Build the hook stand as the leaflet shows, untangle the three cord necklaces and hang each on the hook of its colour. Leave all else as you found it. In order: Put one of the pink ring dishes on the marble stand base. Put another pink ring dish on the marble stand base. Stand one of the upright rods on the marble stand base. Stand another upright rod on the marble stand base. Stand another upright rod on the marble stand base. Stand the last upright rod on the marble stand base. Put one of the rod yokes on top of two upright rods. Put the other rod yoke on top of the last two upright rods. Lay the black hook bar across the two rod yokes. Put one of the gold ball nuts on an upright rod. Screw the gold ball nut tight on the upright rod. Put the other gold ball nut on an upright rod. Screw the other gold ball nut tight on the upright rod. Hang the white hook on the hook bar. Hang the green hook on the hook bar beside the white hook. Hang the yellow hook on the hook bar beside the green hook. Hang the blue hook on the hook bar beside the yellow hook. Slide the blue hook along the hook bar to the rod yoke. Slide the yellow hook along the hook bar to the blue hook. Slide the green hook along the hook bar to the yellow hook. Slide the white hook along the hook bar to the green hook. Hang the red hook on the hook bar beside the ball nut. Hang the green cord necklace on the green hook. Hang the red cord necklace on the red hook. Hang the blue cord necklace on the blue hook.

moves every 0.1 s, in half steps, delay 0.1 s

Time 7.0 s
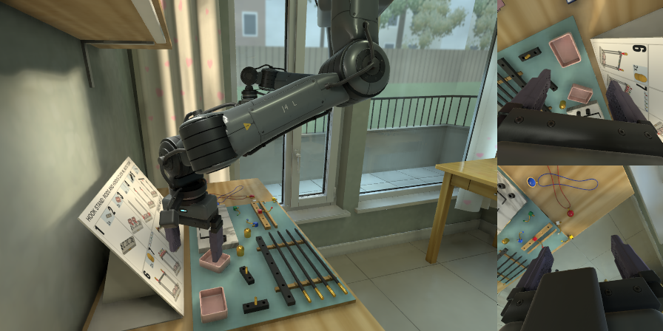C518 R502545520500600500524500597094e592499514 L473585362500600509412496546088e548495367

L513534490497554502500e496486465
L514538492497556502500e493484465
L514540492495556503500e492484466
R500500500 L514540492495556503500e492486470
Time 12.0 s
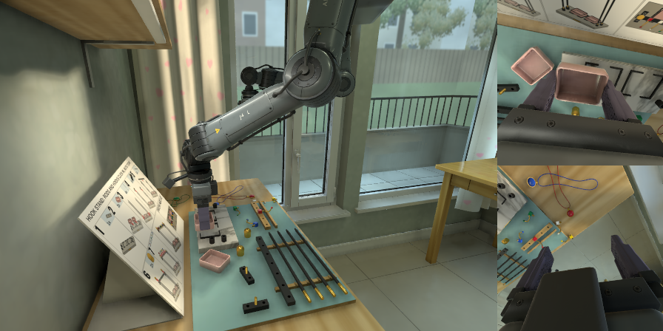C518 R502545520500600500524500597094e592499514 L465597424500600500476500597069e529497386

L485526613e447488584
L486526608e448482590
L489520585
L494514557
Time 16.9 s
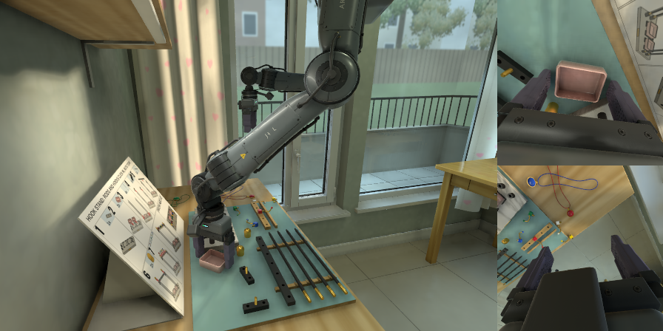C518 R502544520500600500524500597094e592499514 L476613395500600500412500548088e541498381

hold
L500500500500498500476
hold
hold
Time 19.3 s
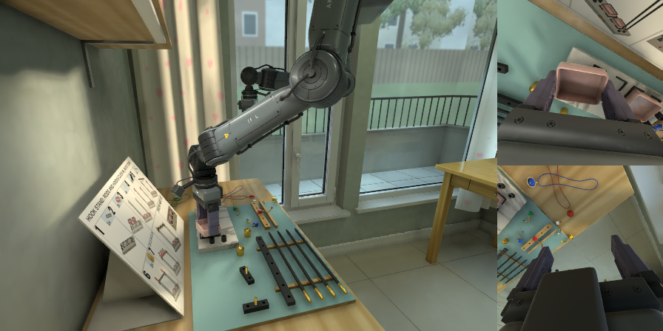C518 R502544520500600500524500597094e592499514 L468602422499600498460501592069e531497384

L493514548503530498500
L495508531502520499500
L498504513
hold
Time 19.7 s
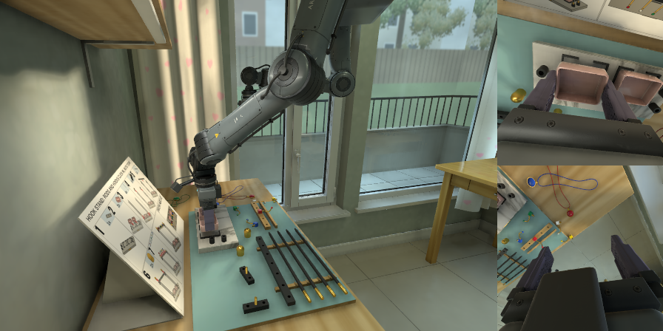C518 R502544520500600500524500597094e592499514 L467604429500600500476500597069e525496388

hold
L498498501
hold
hold
L500514500
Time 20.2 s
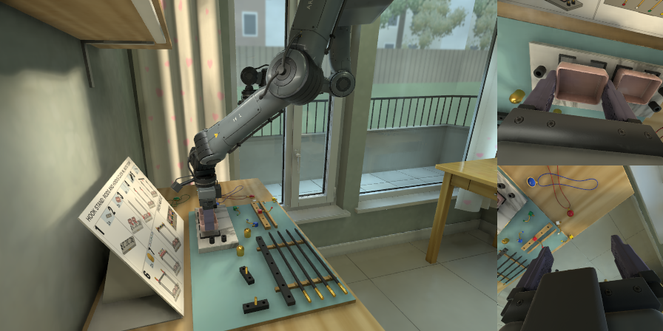C518 R502544520500600500524500597094e592499514 L467604429500600500475500597069e525496388

L500526500
L501522502
L501512502
L500508500
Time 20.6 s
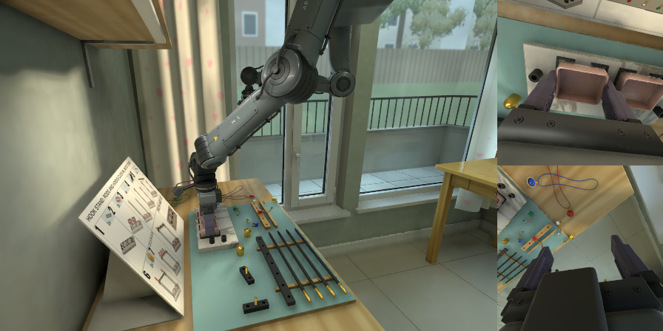C518 R502544520500600500524500597094e592499514 L467609430500600500475500597069e523496391

L499506498500500500511
L500504500
hold
hold
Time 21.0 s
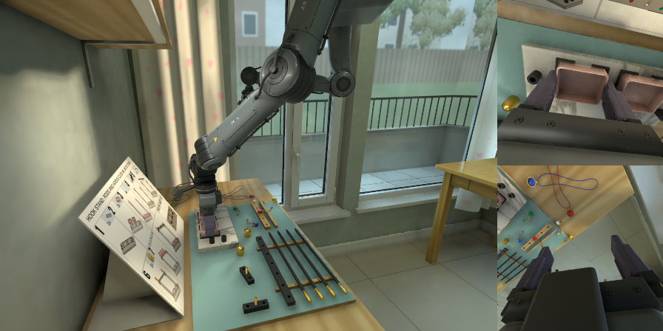C518 R502545520500600500524500597094e592499514 L467609430500600500475500597074e522495392

hold
hold
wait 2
L500472500
L501446497500500500460
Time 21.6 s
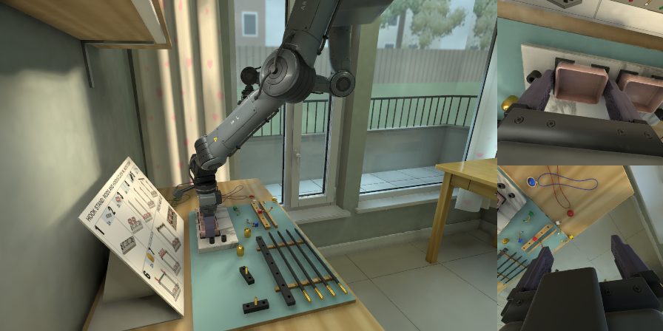C518 R502544520500600500524500597094e592499514 L467609430500600500475500597080e523496390

L502450492500494500460e538508473
L507466492500486500460
L516476488500476500460
L521482481499466498471
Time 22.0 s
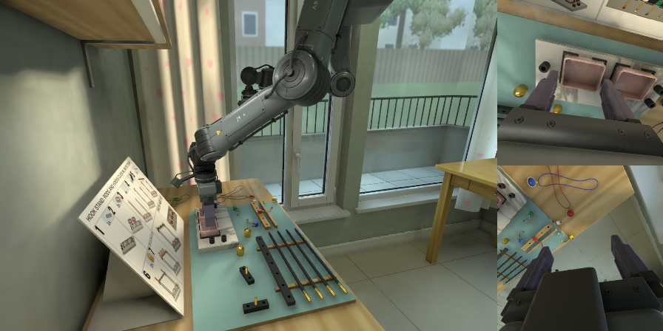C518 R502544520500600500524500597094e592499514 L468599429500600500469500595053e532497385

L528486472501454497500
L533488469500446500500
L536494467500442500500
L535498468500440500500
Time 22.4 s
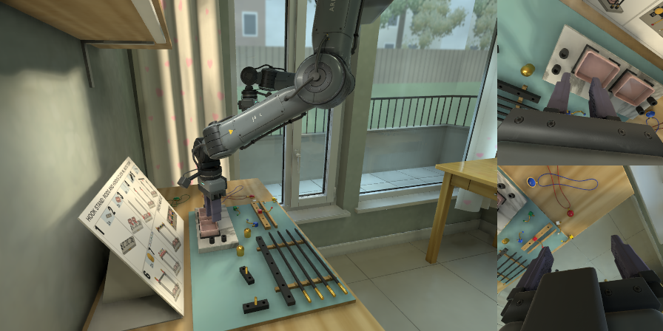C518 R502544520500600500524500597094e592499514 L474596422501600500437500577032e544499383

L535502468498442501500
L534506466498442501500e555500507
L535510468500440500500
L534514471500440500500
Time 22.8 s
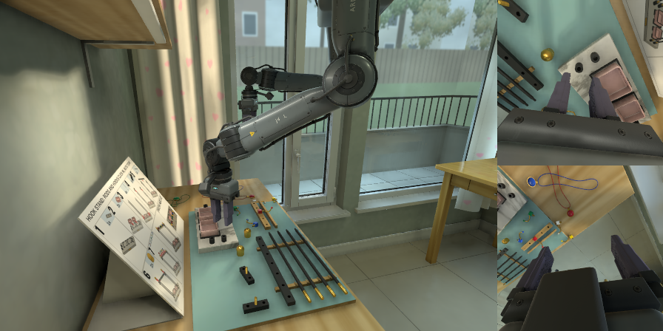C518 R502544520500600500524500597094e592499514 L482596415500600500409500542032e556499385

L533518469498442501500
L533520469498444501500
L531520473500448500500
L524518477500454500500
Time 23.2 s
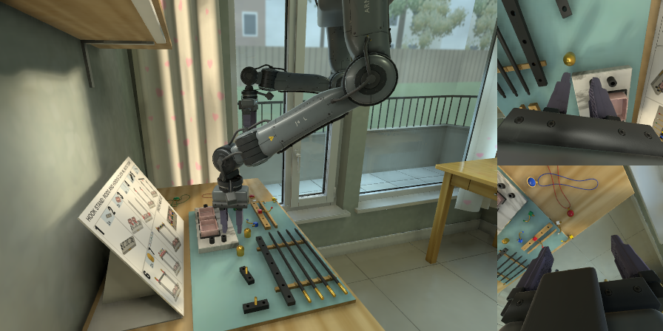C518 R502545520500600500524500597094e592499514 L489600408500600500400500499032e565498388

L516514484500466500500
L513510490500478500500
hold
hold
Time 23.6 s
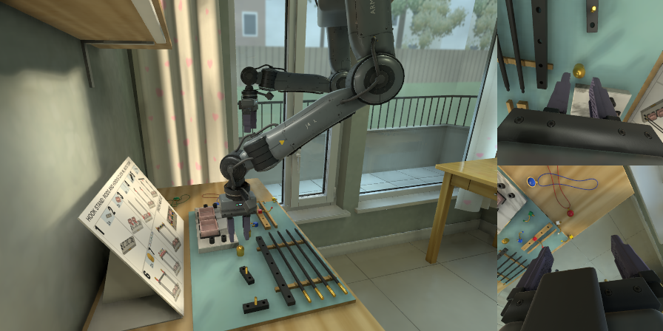C518 R502545520500600500524500597094e592499514 L493603405500600500403500476032e567498390

L499500498
hold
L500502500
L500516500
